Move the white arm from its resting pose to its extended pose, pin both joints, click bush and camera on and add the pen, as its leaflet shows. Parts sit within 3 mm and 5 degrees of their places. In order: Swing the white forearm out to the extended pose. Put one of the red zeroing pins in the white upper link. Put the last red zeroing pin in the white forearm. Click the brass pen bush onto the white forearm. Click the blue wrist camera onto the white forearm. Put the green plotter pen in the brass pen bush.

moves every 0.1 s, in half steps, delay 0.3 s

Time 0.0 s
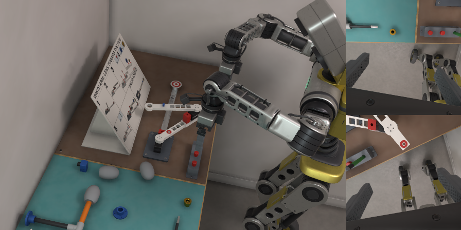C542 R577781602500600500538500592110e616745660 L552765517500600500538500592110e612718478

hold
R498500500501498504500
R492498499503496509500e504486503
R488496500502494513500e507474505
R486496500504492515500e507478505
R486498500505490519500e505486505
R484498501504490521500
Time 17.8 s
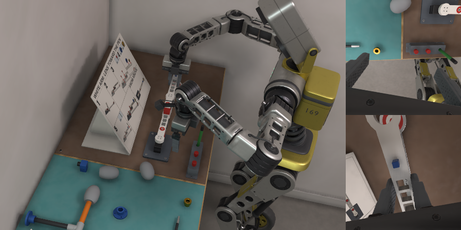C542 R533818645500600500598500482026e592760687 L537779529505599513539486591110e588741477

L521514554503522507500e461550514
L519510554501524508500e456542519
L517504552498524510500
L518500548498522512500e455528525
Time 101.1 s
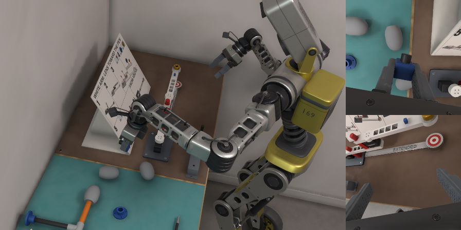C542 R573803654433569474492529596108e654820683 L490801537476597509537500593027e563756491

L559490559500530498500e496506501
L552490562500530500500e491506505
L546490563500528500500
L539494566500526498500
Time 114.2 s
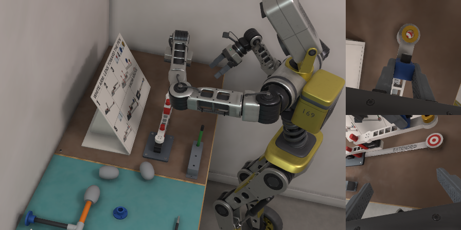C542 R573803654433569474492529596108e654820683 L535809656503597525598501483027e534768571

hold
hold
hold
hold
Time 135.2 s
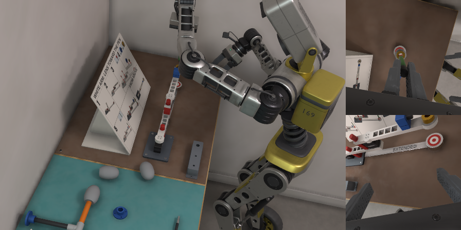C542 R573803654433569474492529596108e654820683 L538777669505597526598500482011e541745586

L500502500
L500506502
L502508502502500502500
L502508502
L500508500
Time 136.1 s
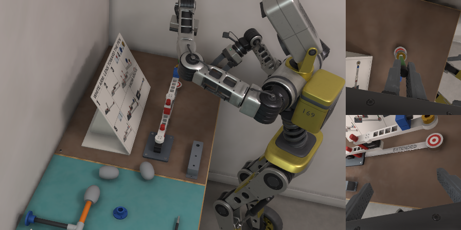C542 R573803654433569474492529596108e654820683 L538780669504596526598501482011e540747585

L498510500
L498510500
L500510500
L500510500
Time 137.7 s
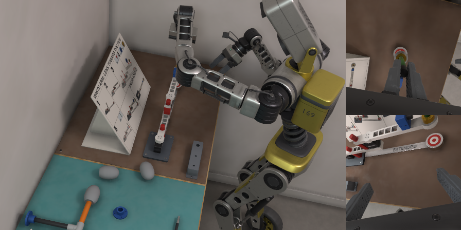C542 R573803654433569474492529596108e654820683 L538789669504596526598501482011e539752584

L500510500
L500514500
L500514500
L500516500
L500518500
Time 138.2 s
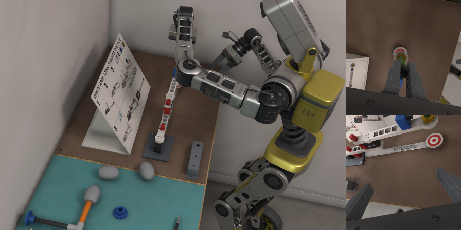C542 R573803654433569474492529596108e654820683 L538790669504596526598501482011e539753584

L500518500
L500518500
L500520500
L502520500
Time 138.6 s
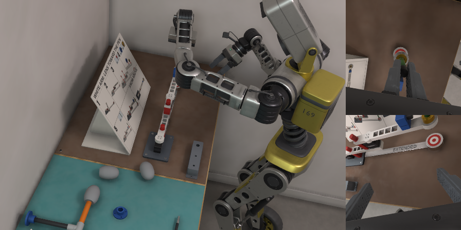C542 R573803654433569474492529596108e654820683 L538794669504596526598501482011e539755584

L502520500e499502496
L500518502
L498518500
L498520500
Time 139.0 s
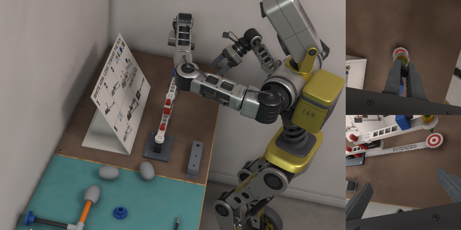C542 R573803654433569474492529596108e654820683 L538798669504596526598501482011e538757583

L498516500
L500514500
L500512500
L500510500
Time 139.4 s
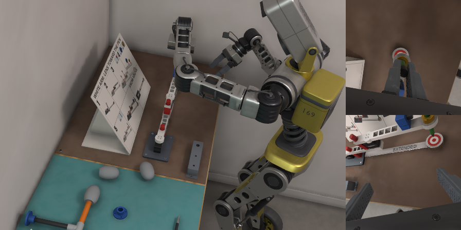C542 R573803654433569474492529596108e655820683 L538803669504596526598501482011e538758583

L500506500
hold
hold
L500502500
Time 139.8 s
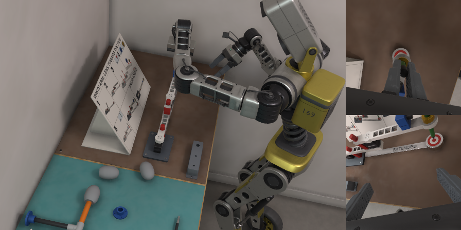C542 R573803654433569474492529596108e655820683 L538805669504596526598501482011e538760583

hold
L500504500
L500504500
hold
L500500500500500500505
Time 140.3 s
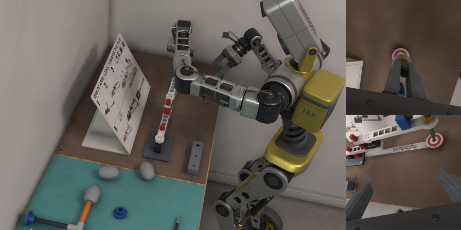C542 R573803654433569474492529596108e655820683 L538806669504596526598501482011e538760583

hold
L500500500500500500514
L500500500500500500503
hold
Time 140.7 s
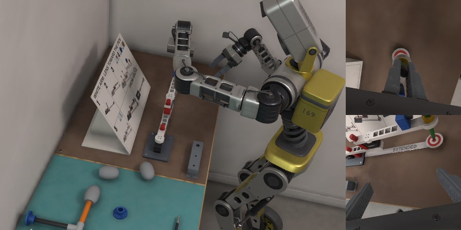C542 R573803654433569474492529596108e655820683 L538806669504596526598501482011e538760583

hold
L500500500500500500509
hold
hold
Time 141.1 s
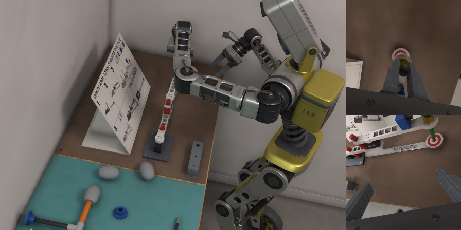C542 R573803654433569474492529596108e655820683 L538806669504596526598501482014e538760583

hold
L500500500500500500508
hold
L500500500500500500509
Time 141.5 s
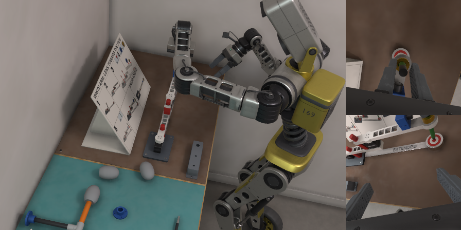C542 R573803654433569474492529596108e655820683 L538806669504596526598501482023e538760583

hold
hold
hold
L498488500
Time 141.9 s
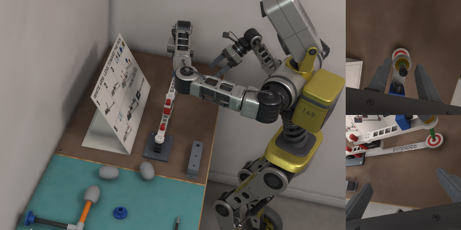C542 R573803654433569474492529596108e655820683 L538806669504596526598501482040e538760583

L498474500
L500464500
L500462500
L500460500
L500460500
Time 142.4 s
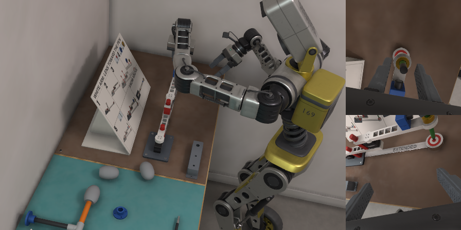C542 R573803654433569474492529596108e655820683 L538803669504596526598501482040e538759583

L500466498
L501472496500500500505
L501482484500498500500
L499488471498496500505
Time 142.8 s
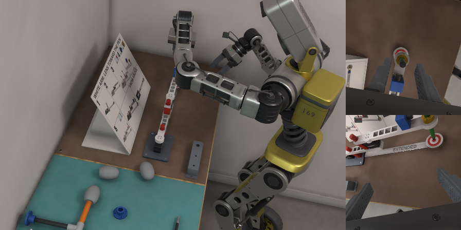C542 R573803654433569474492529596108e655820683 L538794669504596526598501482040e538755584

L499490461498496500500
L500488455498494500505e486490461
L498486451498494500500e486490453
L499484449498494500505e487494455
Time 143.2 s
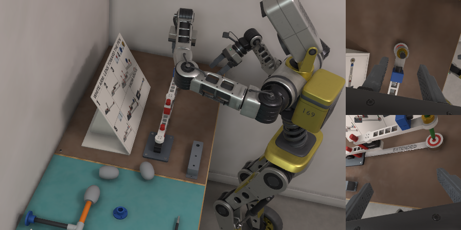C542 R573803654433569474492529596108e655820683 L538790665504597526599501484050e537753581

L500486443498492500500e488492451
L496486438496492499505
L497484437496492499500
L499482435498492498505
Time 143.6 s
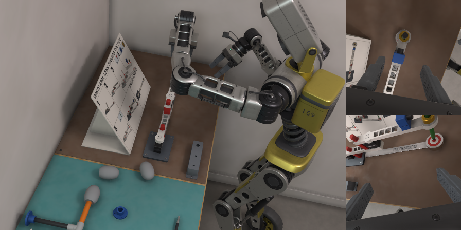C542 R573803654433569474492529596108e654820683 L537787654502597525599501489060e534752571

L497482433498492500500
L498484431496490499505
L498484429496490499500
L498482427496492499505
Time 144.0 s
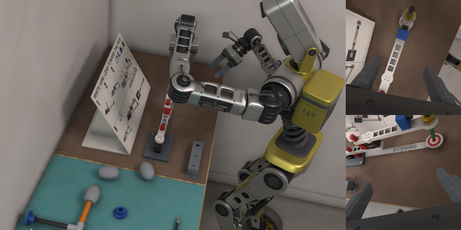C542 R573803654433569474492529595108e654820683 L537783639501597524600500495070e532750559

L498482427496492499500
L498482429498490500505
L498482429496490499500e513492437
L496482430496492499505
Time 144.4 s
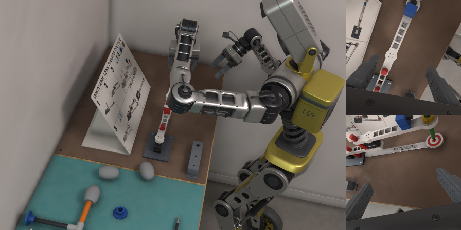C542 R573803654433569474492529595108e654820683 L536780624499598521600500502080e532750546

L497482433496492497500
L497482435496492497505
L497484435496492499500
L497484437498492500505
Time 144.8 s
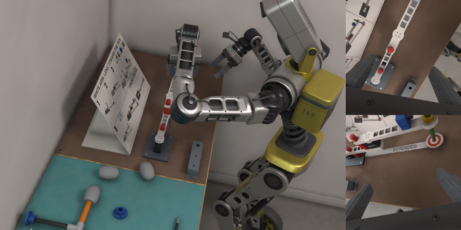C542 R573803654433569474492529595108e654820683 L535776608498598520600500509090e535749532

L498486443498492500500
L499488447498492500505
L498488451498494500500
L498488453496494499505
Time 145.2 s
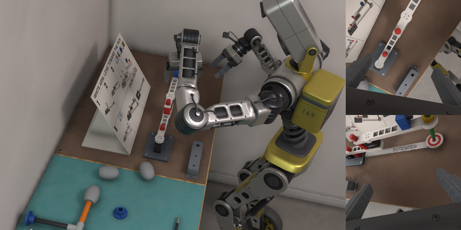C542 R573803654433569474492529596108e655820683 L535772594498598518599499515100e539749521

L497490457498494500500
L496490465498496500500
L497494479
hold
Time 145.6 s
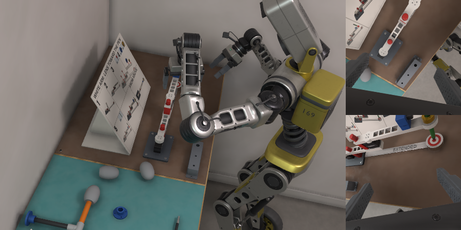C542 R573803654433569474492529596108e654820683 L534770583497599516598500520110e543750513

hold
hold
hold
hold
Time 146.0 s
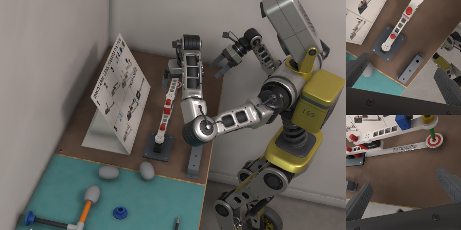C542 R573803654433569474492529596108e654820683 L534768580497599516598500521110e545750509

hold
hold
hold
hold
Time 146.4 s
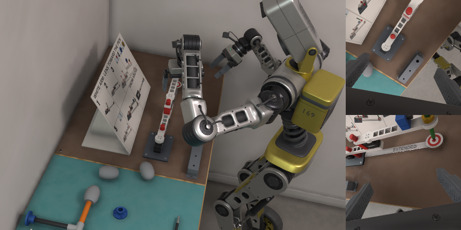C542 R573803654433569474492529596108e654820683 L534769580497599515598500521110e545750509

hold
hold
hold
hold
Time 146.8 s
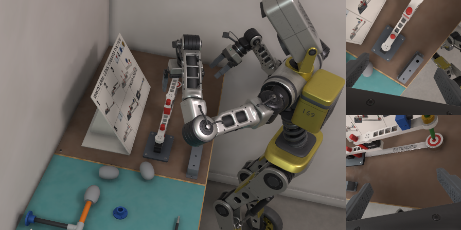C542 R573803654433569474492529596108e654820683 L534769580497599515598500521110e545750509

done
